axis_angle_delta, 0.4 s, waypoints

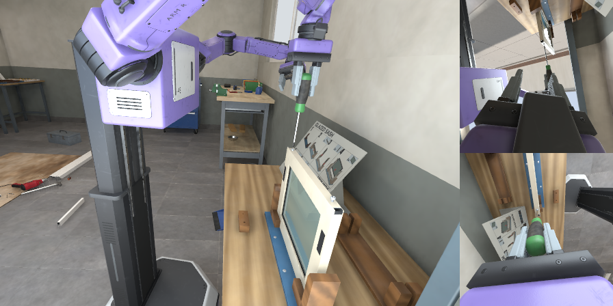R 466 -39 441, 1 0 -100, -98 -19 -1, 30. L 461 220 439, -12 -85 -52, 89 -32 33, 55. Base. Camera 353 -678 496, -11 92 -37, 99 13 5

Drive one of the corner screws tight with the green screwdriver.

right position: -0.1 -0.2 0.1; rotation: 0.00 0.00 1.00 64.5; gripper: 0.0
left position: 0.0 0.0 0.0
base: 0.0 0.0 0.0
